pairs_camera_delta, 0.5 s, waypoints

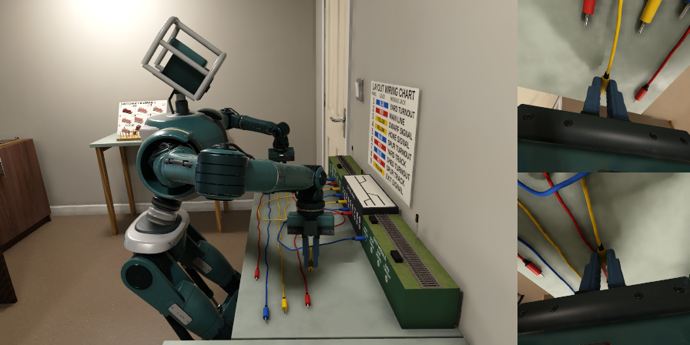R 129 220 851, 2 100 10, 99 0 -16, 11. L 103 6 1542, 5 87 49, -100 6 0, 11. Base. Camera 508, -5 -95 -30

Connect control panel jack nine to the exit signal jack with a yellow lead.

R: position x=-86 y=-175 z=-42 rotation rx=+0.0 ry=+0.0 rz=+0.1 grip=-11 | L: position x=-12 y=-169 z=-81 rotation rx=+0.0 ry=+0.0 rz=+0.1 grip=-11 | base forward=+0 left=+0 turn_left=+0.0
